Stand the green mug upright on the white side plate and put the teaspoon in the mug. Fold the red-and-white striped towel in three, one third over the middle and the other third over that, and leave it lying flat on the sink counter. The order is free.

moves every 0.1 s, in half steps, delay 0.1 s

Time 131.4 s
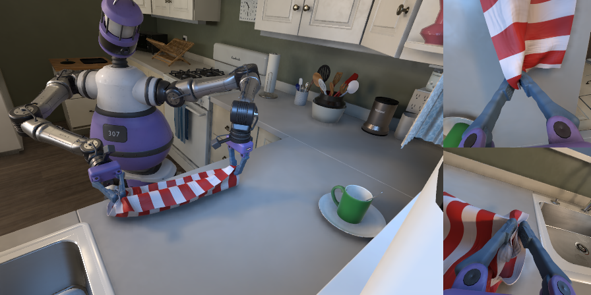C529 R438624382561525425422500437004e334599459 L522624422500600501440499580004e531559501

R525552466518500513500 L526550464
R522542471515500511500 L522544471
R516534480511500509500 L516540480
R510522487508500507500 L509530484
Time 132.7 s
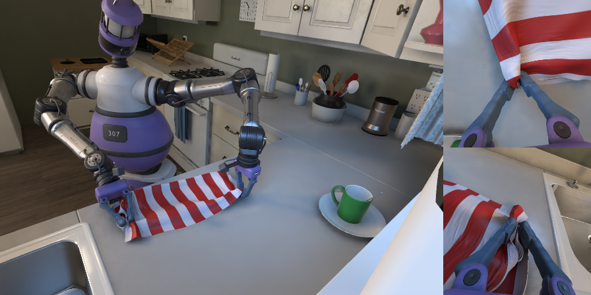C529 R443635374558541429423500437018e351592461 L528637414500600500440500580013e529561492

R486498496 L506498490
R482498492500500500510 L509494484500500500515
R478496487 L513492482
R479494485 L516490480
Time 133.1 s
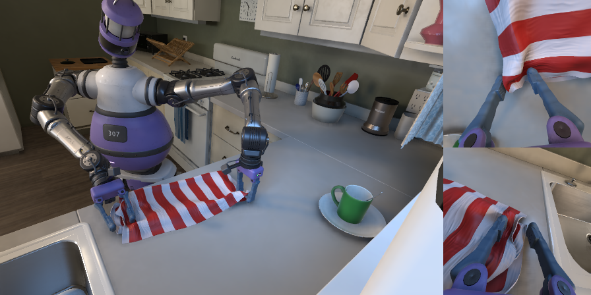C529 R440634373558541430423500437037e348590461 L530636411500600500440500580038e527560489

R479488485 L516488480
R478482487 L515482481
R477470491 L515470486
R482458499500500500503 L513458498
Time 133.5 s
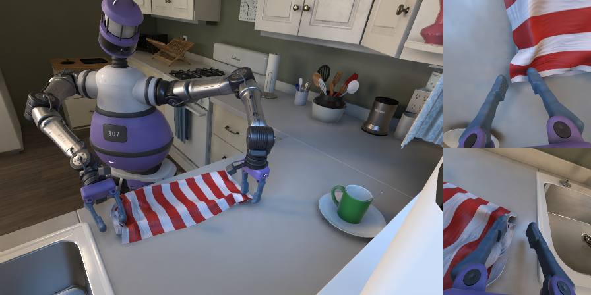C529 R434629370558541430423500437037e345586460 L534630407500600500440500580038e525559485

R484444504 L510448519
R487442511 L506446541
R488446514 L501456558e528500567
R491454516 L497470565
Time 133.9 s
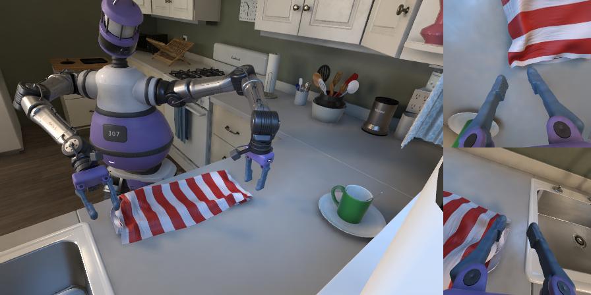C529 R432618372558541429423500437040e339576459 L535621415500600500440500580038e529558495

R492468509 L495484553
R497484505 L497494533
R497494501 L500500516
hold
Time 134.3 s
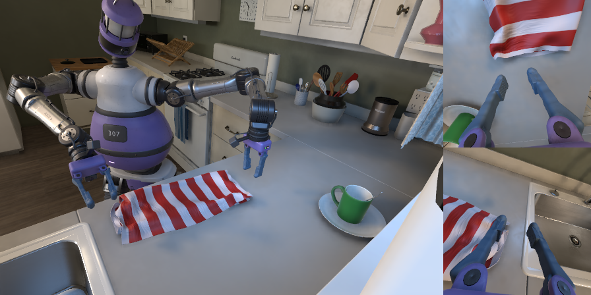C529 R430614373558541429423500437040e336573459 L534618423500600500440500580038e533562504

hold
hold
R497500501 L479496492
R493500500 L455494486
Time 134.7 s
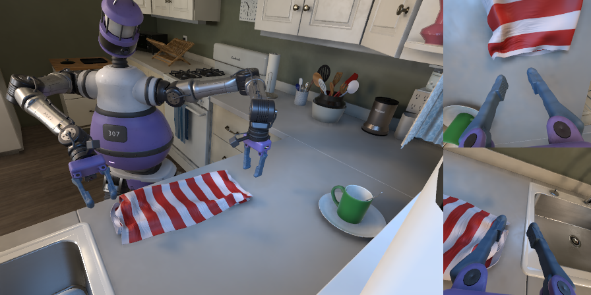C529 R430614374558541429423500437040e336573459 L533618423500600500440500580038e532561503

R487500499 L431490476
R484500500 L413488470
R484500500 L402486466
R481500501 L401486468
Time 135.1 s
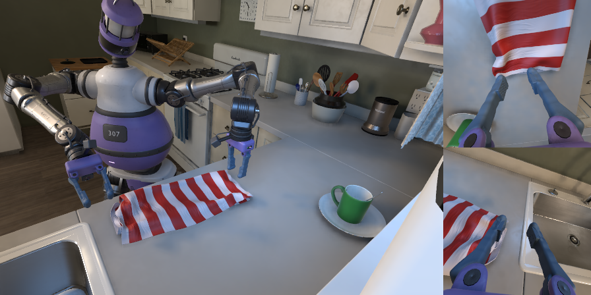C529 R427613373558541429422500437040e333572459 L515616417500600501440500580038e527553495

R474502501501500503500 L402488466
R468502500 L402490466
R463504497503500502500 L402492466
R461508496505500503500 L403494464
